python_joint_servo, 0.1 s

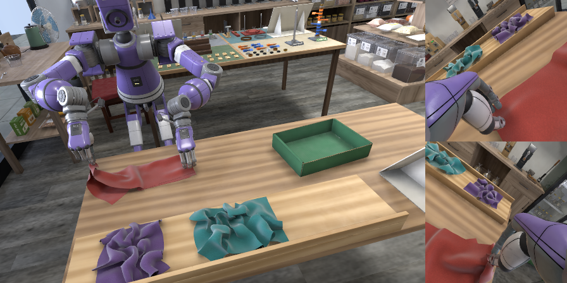R joints 111 34 -76 81 54 -71 48, 673 -145 133, 0 0 -100, 100 0 0, 0, tips 15 41 123, 16 55 124, 7 45 63, -10 44 55. L joints 96 37 -72 83 41 -63 50, 663 166 35, 4 0 -100, -100 0 -4, 16, tips 15 -32 124, 21 -63 125, 4 -63 125, -12 -63 122. Torso joints 376. Base. Camera 1447 140 658, -81 14 -57, 22 97 -7
right.servo_j([1.932, 0.596, -1.333, 1.415, 0.940, -1.240, 0.845])
right.gripper.move(0.000)
right.move_thumb(0.015, 0.041, 0.123)
right.move_index(0.016, 0.055, 0.124)
right.move_middle(0.007, 0.045, 0.063)
right.move_ring(-0.010, 0.044, 0.055)
left.servo_j([1.668, 0.642, -1.251, 1.446, 0.722, -1.093, 0.868])
left.gripper.move(0.016)
left.move_thumb(0.015, -0.032, 0.124)
left.move_index(0.021, -0.063, 0.125)
left.move_middle(0.004, -0.063, 0.125)
left.move_ring(-0.012, -0.063, 0.122)
torso.move(0.376)
base.move(0.000, 0.000, 0.000)

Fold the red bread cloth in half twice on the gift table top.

right.move_thumb(0.017, 0.053, 0.119)
right.move_index(0.019, 0.041, 0.118)
right.move_middle(0.006, 0.045, 0.063)
right.move_ring(-0.010, 0.043, 0.056)
left.servo_j([1.662, 0.665, -1.245, 1.463, 0.719, -1.084, 0.865])
left.gripper.move(0.024)
left.move_thumb(0.015, -0.026, 0.124)
left.move_index(0.021, -0.068, 0.125)
left.move_middle(0.004, -0.068, 0.125)
left.move_ring(-0.012, -0.068, 0.122)
